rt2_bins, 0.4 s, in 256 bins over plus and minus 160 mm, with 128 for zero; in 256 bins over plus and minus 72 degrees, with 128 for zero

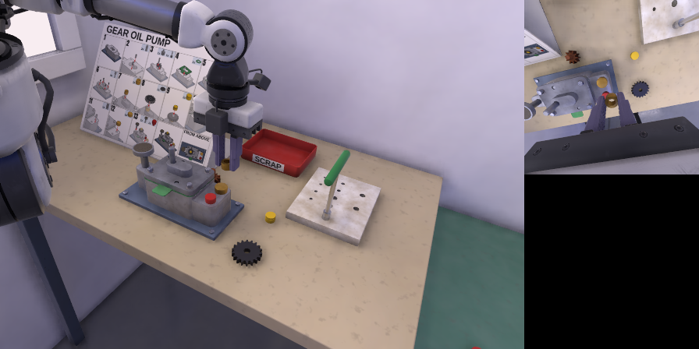R 595 -44 151, 0 0 -100, 0 -100 0, 21. Base. Camera 124 -336 517, 74 34 -58, 46 -88 7

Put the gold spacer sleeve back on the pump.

0 128 184 137 128 128 128 220 128 128 128
